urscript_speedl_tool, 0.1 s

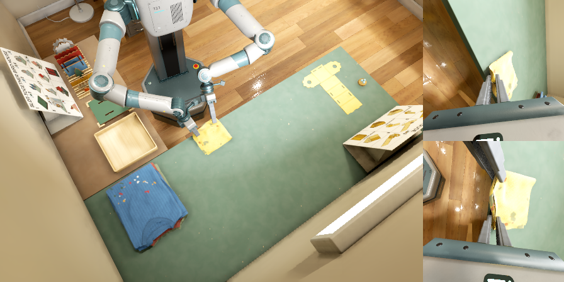R -71 1428 588, 31 94 -12, 52 -27 -81, 13. L 25 1421 660, 20 73 -65, 21 -68 -70, 12. Base. Camera 1452, 1 94 35, 100 -1 0

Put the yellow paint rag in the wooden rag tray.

speedl(in_tool([-0.003, -0.006, -0.001, 0.00, 0.00, 0.00]), a=5) # right
rq_move(239) # right
speedl(in_tool([-0.003, -0.015, -0.003, 0.00, 0.00, 0.00]), a=5) # left
rq_move(239) # left
set_base([0.000, 0.000, 0.00])
